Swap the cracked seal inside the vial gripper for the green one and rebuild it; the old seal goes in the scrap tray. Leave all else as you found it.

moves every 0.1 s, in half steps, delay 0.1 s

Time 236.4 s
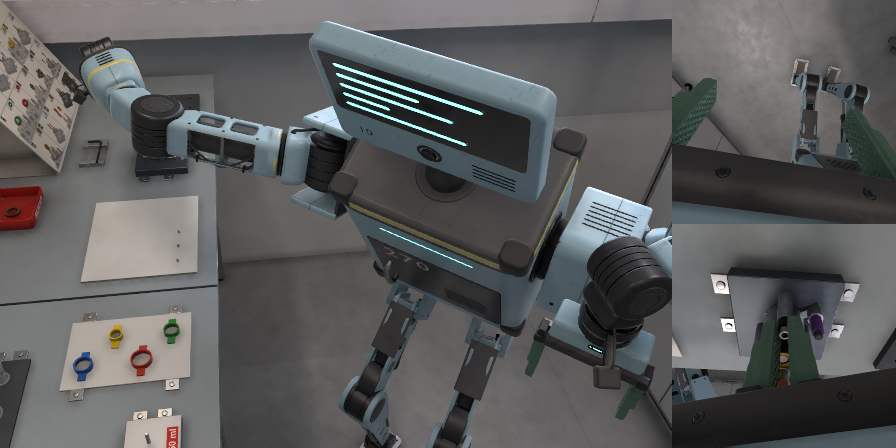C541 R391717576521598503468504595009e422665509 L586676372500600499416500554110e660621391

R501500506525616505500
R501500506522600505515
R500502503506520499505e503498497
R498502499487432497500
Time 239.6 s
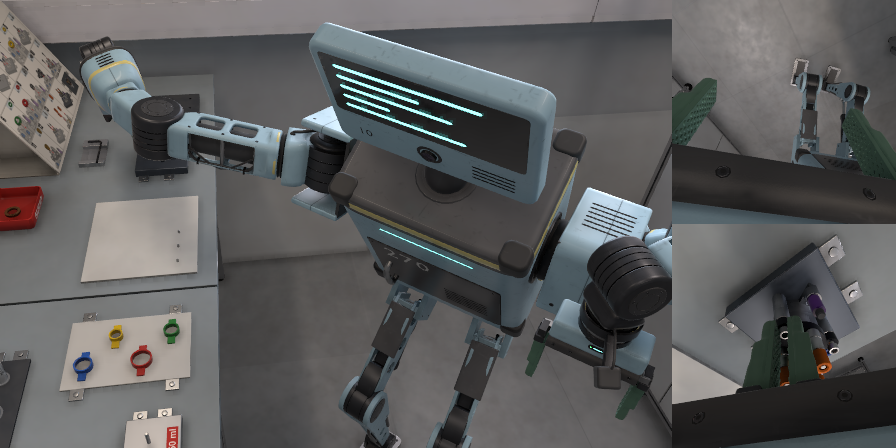C541 R391717577521598503531491595009e422667510 L586676372500600499416500554110e660622391

R498502499486432499500
R500500497477392497500
R501500496475382495500
R502500494475384495500
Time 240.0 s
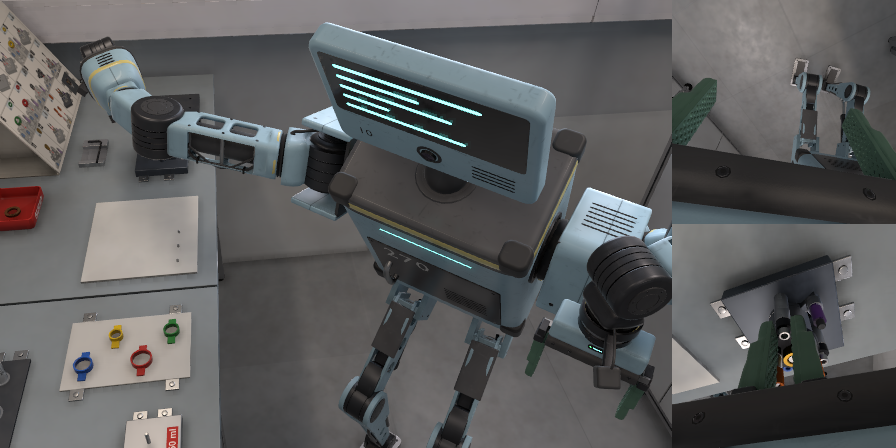C541 R391717576520598503483501599014e422666509 L586676372500600499416500554110e660622391

R501498496480400496487
R500498500496480499500
R499500502514568501500
R499500504523608503500e500508503
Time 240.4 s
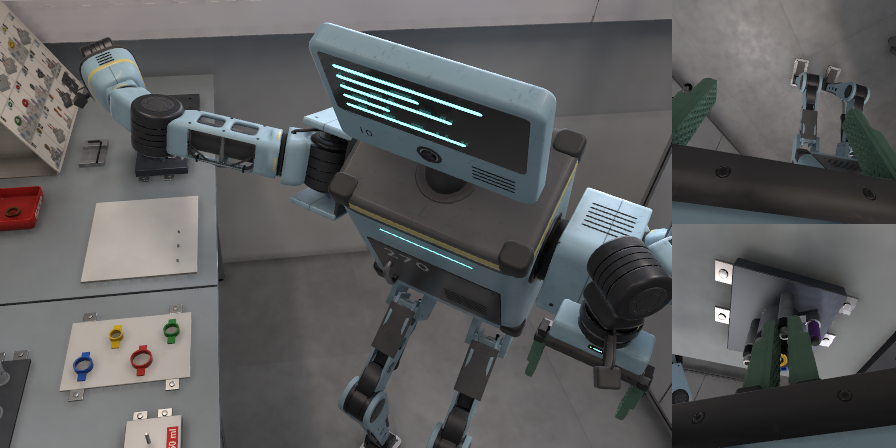C541 R391717576520598503448509585009e422665509 L586676372500600499416500554110e660622391

R499500504525616505500
R501500506525616505500
R501500506522600502514
R500500503506520499505
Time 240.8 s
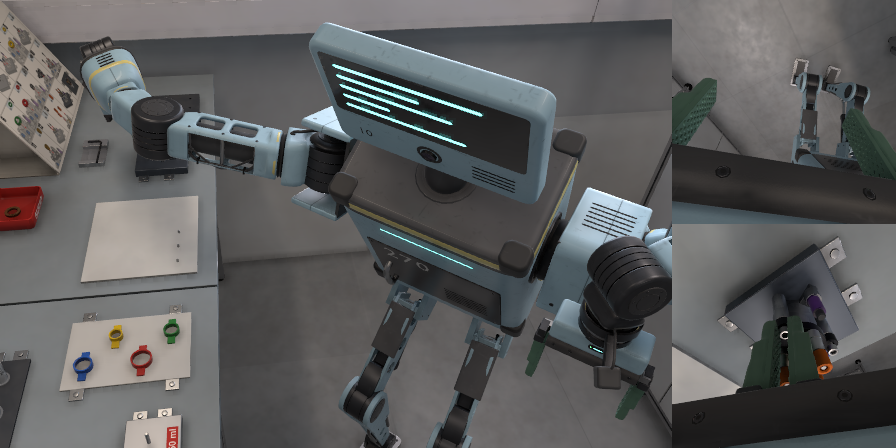C541 R391717577521598502530491595009e422667510 L586676372500600499416500554110e660622391

R498502499487432497500
R501502496477392497500
R501500496474384497500
R501498496477384497500
